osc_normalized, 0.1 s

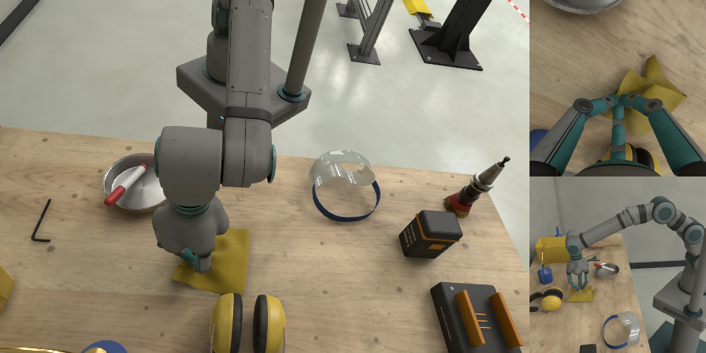R 491 420 26, 0 -1 -100, -71 71 0, 2, tips 0 -9 179, 8 7 179, -10 7 179. Camera 666 662 654, -52 -36 -78, -70 70 15

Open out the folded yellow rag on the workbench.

[0.000, 0.000, 0.000, 0.000, 0.000, 0.000, 0.78, 0.000, -0.027, 0.014, 0.026, 0.013, 0.022, -0.025, 0.015, 0.020]
